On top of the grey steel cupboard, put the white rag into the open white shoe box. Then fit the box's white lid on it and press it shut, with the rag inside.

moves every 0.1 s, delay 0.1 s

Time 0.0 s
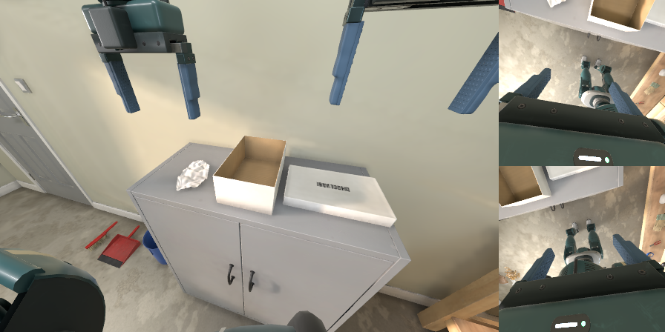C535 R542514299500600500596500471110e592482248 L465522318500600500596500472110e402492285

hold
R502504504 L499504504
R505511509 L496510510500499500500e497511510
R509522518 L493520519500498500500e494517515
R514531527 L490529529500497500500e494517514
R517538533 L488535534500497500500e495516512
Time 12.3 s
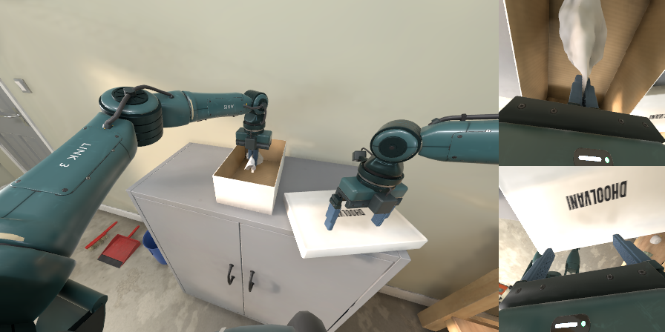C535 R562587311500600497600500509110e612511261 L505588374500600500596500472002e449525324

R483500465497500499500e500494495 L499536500
R488501475e499496497 L500531500500500501540
R493501487e499498499 L500518500500500500540
Re500499500 L501506500500501500540
L500500500500500500532
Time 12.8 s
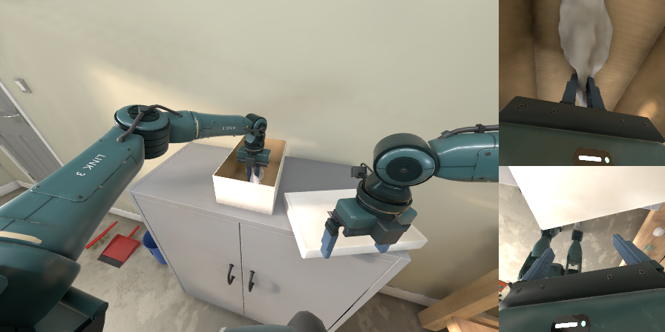C535 R555587297501600494600499509110e612508258 L505602374500600500596500472018e450533325

L500500500500500500500
hold
R500500500 L500500500
hold
hold
hold
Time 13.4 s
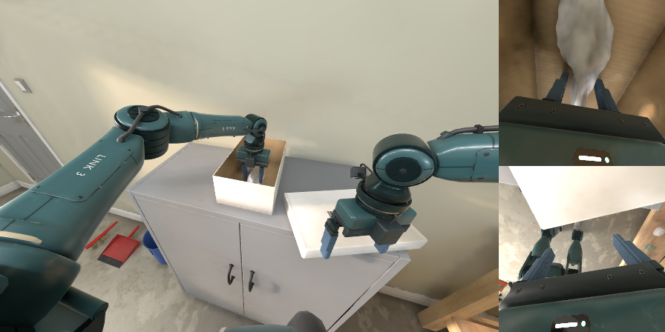C535 R555587297501600494600500509110e612508259 L505602374500600500596500472050e450533325

hold
hold
L500482500
L500463500
L500450500
L500447499
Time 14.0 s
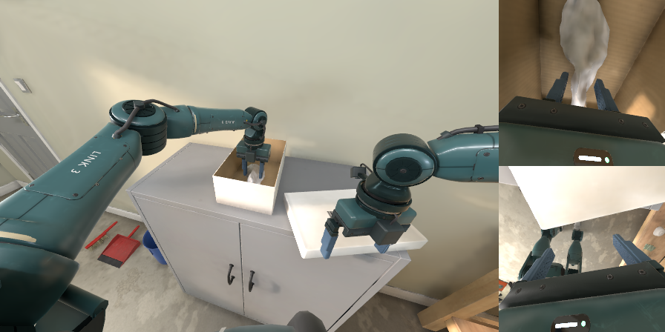C535 R555587297501600494600500509110e612508258 L505597374500600500596500472050e449529325

L502445500
L505447499500499500540
L517453494501497500540e519478492
L530463490502494500540e528481490
L543478486503492500540
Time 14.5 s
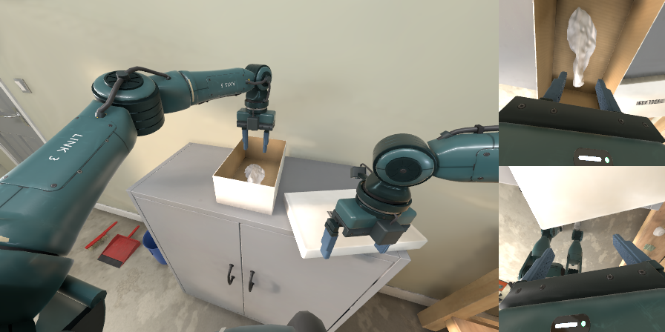C535 R555587297501600494600499509110e612508259 L508567373500600501596500473059e453518321

L549491484504491500540
L552499484504491500532
L551505484504491500500
L547517485504491500500
L541530487504491499500
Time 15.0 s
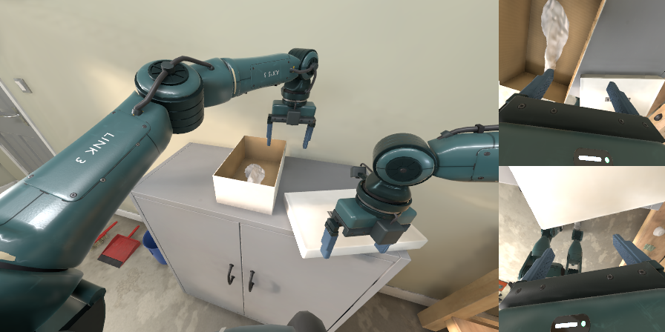C535 R555587297501600494600499509110e612508259 L533562365499600507599502489104e474516316

L532541491504491499500
L523546494504491499500
L516542496503493498500
L510533497502495499500
L504518499501497499500
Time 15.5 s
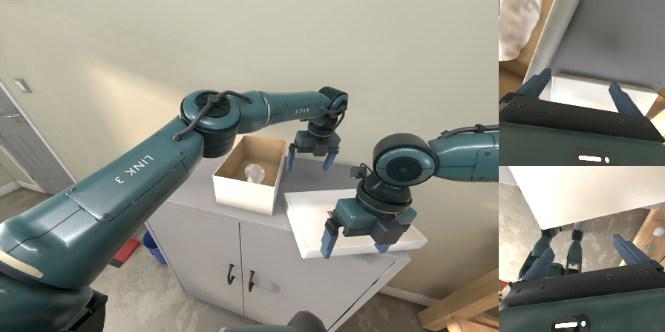C535 R555587297501600494600500509110e612508259 L549582360499599513600500506109e485526314

L501507500
hold
hold
R500510500 L500509500
R500520500 L500519500
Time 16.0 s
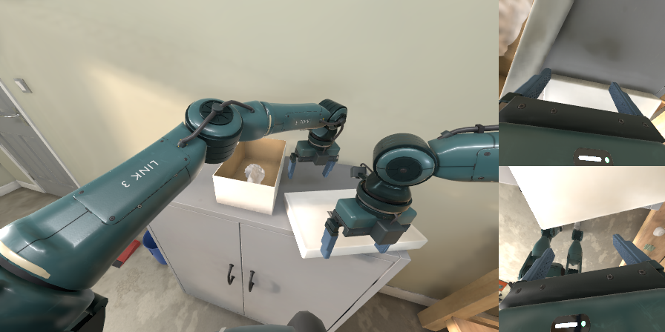C535 R555587297501600494600500509110e612508259 L550587360499599514600500508109e486528314

R500525500 L500526500
R500525500 L500526500
R500524500 L500524500
R499519501500500501500e498506507 L500519499501500500500
R499511505 L501511495
